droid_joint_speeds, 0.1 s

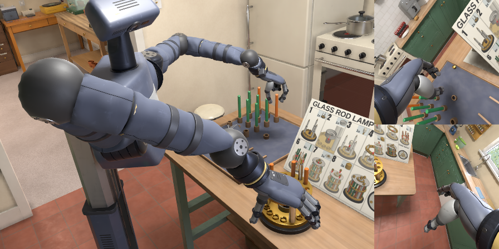R joints 6 134 -21 133 86 -23 50, 413 -372 340, 0 0 -100, 100 0 0, 96, tips 15 -12 123, 21 106 124, 4 106 125, -13 107 122, -28 104 102. L joints 77 76 -87 104 -124 54 -131, 554 419 220, 2 1 -100, -98 -17 -2, 31, tips 15 -24 125, 23 -70 126, 6 -70 125, -10 -40 66, -21 -39 59. Torso joints 781. Base. Camera 287 -917 892, -8 87 -49, 99 3 -11

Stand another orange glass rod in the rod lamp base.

[0.21, 0.19, 0.05, -0.06, 0.84, -0.04, -0.67, 0.00, 0.000, 0.000, 0.000, 0.000, 0.000, 0.000, 0.000, 0.000, 0.000, 0.000, 0.000, 0.000, 0.000, 0.000, 0.000, 0.22, 0.05, 0.08, -0.53, 0.56, 0.09, -0.61, 0.68, 0.000, 0.000, 0.000, 0.000, 0.000, 0.000, 0.000, 0.000, 0.000, 0.000, 0.000, 0.000, 0.000, 0.000, 0.000, -0.097, 0.000, 0.000, 0.00]
